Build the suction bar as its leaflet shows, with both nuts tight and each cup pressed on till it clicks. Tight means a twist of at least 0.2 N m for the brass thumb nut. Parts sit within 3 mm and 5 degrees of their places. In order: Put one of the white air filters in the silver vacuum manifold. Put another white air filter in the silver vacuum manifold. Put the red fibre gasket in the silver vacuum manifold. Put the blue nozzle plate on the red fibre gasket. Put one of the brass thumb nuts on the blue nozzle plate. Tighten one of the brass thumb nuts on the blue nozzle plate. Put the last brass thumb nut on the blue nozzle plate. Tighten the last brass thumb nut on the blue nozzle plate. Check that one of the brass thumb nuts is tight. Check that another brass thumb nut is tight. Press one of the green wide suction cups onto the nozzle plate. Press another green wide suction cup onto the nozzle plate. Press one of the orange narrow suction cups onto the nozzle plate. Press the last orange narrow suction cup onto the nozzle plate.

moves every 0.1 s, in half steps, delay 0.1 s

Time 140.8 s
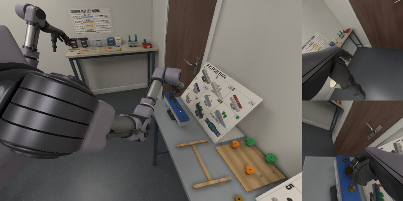C538 R537630428500600500553500585002t508538622i522563625m505546619r488541558l473538554e484603341 L363570475500600500464500407096t515512623i526395624m505394625r484394622l460398603e346581400

R488500511t510525490i499484495m500497499r500501498l500501498
Rt509522492i499486496m500497499
R486498512501500502500t509519493i499487496m500498499r500501499l500501499
Rt510516495i499488497m500499500
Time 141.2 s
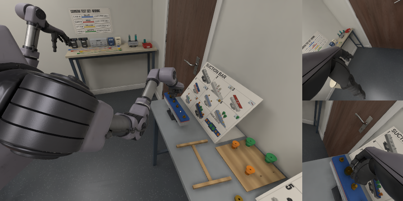C538 R537630428501600500564500577000t507540622i522562625m505547621r488543556l472539551e482602341 L363570474500600500464500407096t515512623i526395624m505394625r484394622l460398603e346581400

Rt509514496i499489497
R486494512t508510497i499491497m500502501r500499502l500500501
R486488512t507503500i499494499m500507503r500499505l500499504
R486482512t506494502i500499500m500514504r500497509l501498507
R488476511t507496502i500495500m500510503r500498508l500498507
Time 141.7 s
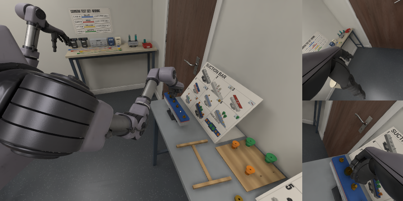C538 R537629428501600499564500577005t506538623i522563626m505552623r488542559l473539554e482602342 L363570474500600500464500407096t515512623i526395624m505394625r484394622l460398603e346581400

R488482508t508495501i500498499m500509501
R497494499t506492500i500504499m500507500
Rt502490500i501509500m500509500
R502498499t500489500i501511500m500510500
